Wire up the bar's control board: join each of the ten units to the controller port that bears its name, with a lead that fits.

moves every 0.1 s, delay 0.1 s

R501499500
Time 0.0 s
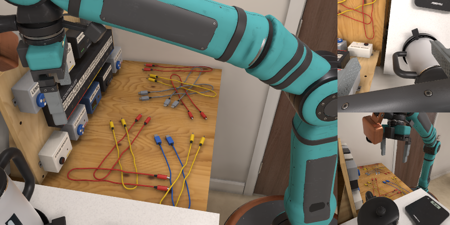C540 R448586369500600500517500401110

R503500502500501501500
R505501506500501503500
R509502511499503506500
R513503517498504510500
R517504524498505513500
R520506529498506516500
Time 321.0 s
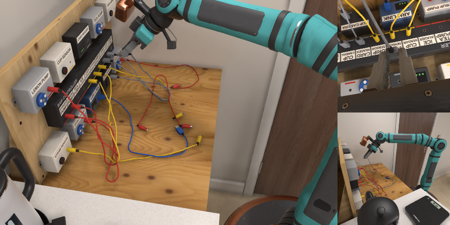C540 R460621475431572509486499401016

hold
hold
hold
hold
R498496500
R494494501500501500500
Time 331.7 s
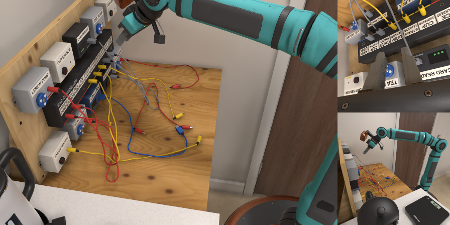C540 R462611476446576537444499417024

R535511494498523497500
R532512494498523497500
R527515494498522498500
R522517494499522498500
R519519495499523499500
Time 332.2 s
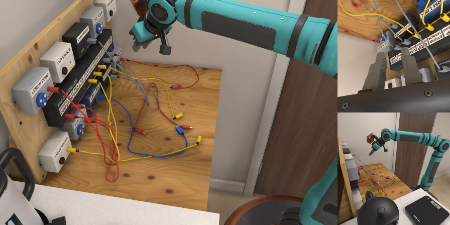C540 R475616474461578548422500438024

R516520495499523499500
R515521494499523499500
R514522494499523499500
R514522493499523499500
R514522493499523499500
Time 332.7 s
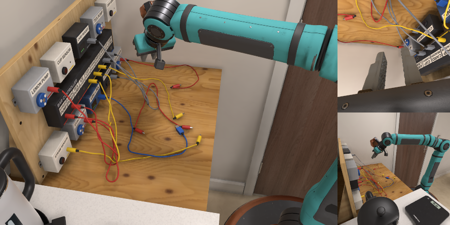C540 R481624472478580556407500464024

R514522493499523499500
R514521493499523500500
R514521494499523500500
R514522493498523500500
R513522493498523499500
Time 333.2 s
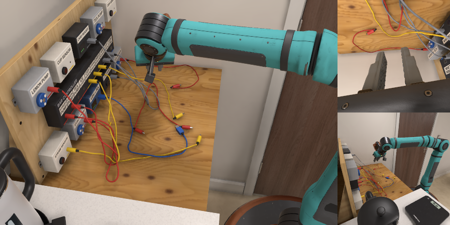C540 R486633469496580559400500494024

R513521492498523500500
R513521492499523500500
R514521492499523500500
R514522492499523500500
R514522491499523500500
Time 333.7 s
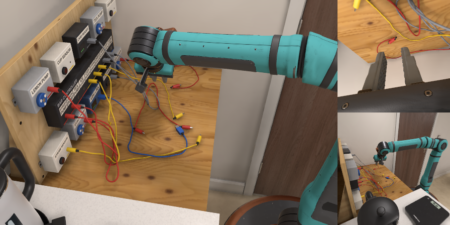C540 R490642467514582556403499524024

R514521491499523500500
R513521491499523500500
R513522491498523500500
R513522491498523500500
R514523490499523501500
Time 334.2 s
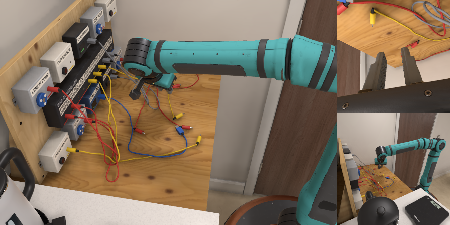C540 R495651463529582549415500552024

R514524491499522501500
R515530494499520501500
R515535497499517500500
R515537501499512500500
R513535503
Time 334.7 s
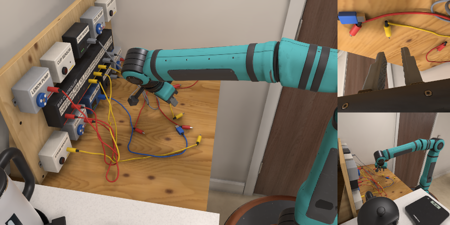C540 R500661461540583537433499574024

R511528505
R509521504500501500500
R506513503
hold
hold
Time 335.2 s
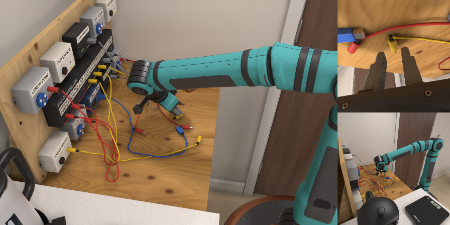C540 R504672462543584534437500578024

hold
hold
R501499500500500500494
R502500501
R504502503500501501500
R505504504
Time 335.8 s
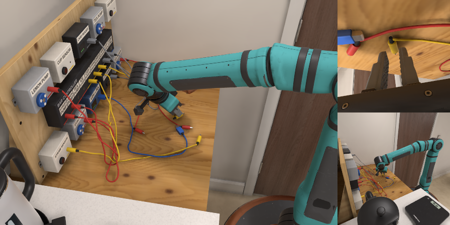C540 R504673463543584534437500578018

R504506503
R503508502
R502508501500501500500
R501507500
R501506499
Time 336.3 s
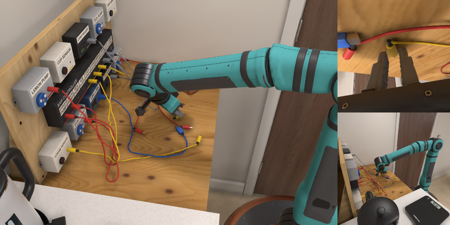C540 R505676464543584534438500578018

R501504499
R501502499
hold
R501499500500500500482
hold
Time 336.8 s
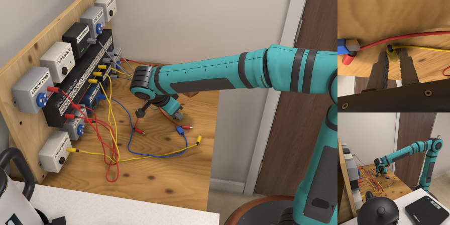C540 R505678464543584534439500579018

R501499499
R501499499
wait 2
R501493499
R501486500
R501477501500499500500
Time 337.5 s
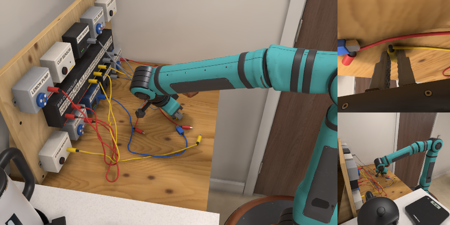C540 R505678464543584533439500579012

R500469503500498500500
R497461509500494500500
R494455515501491500500
R492453521501487500500
R490452524501485500500
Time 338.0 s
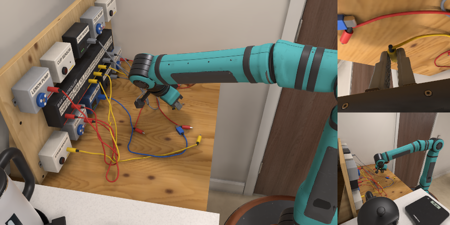C540 R504667466542584535435500576012

R489452526501484501500
R489452527500483500500
R489452528500483500500
R488453529501482500500
R488455529501481501500
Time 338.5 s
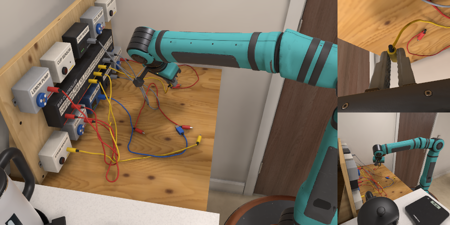C540 R500649476533584543421500561012

R487458529501479501500
R488464527501478501500
R490471526501478500500
R491478523501477500500
R491483522501477500500
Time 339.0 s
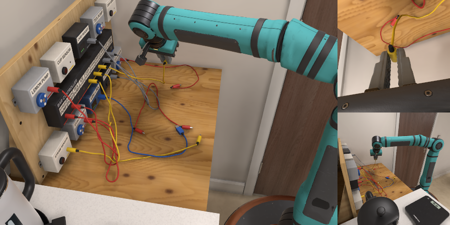C540 R495634487520584550407500538012

R492487521501477501500
R492489520501478501500
R492489520501478501500
R492489520500478501500
R492489520500477500500
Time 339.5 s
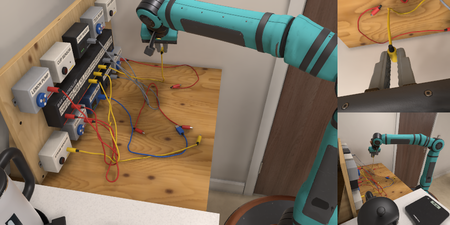C540 R491629496505584554400500509012

R492489520500477500500
R492489519501477501500
R493489519501478501500
R493489519501478501500
R493488519501478501500
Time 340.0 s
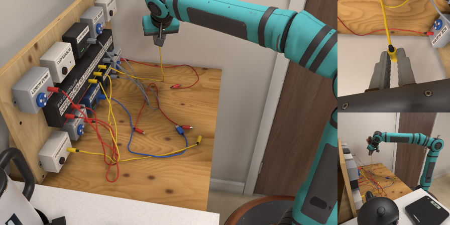C540 R488626504488584553402500478012

R492488519500477501500
R493489519500477501500
R493489518500478500500
R493489518501478500500
R493489517501478500500
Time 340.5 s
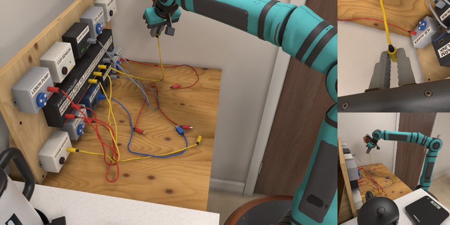C540 R484622511473584547413499451012

R493489517500477501500
R493489517500477501500
R493489518500478501500
R494488517500478501500
R494488517500478500500
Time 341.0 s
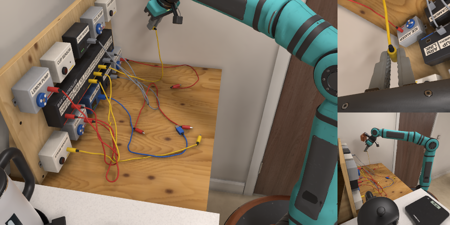C540 R481618518460584537431500427012

R492489518500477500500
R489489520500477500500
R483491524500478501500
R478491528500479501500
R472492532500481501500
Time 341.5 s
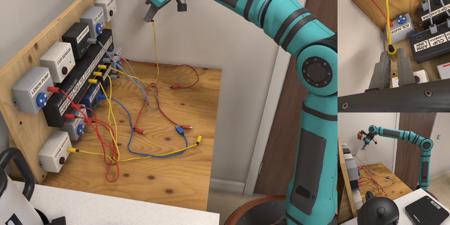C540 R477615526451584524456500410012

R468493534500483500500
R466495533500486500500
R466496529500489500500
R467497522500492500500
R470497516
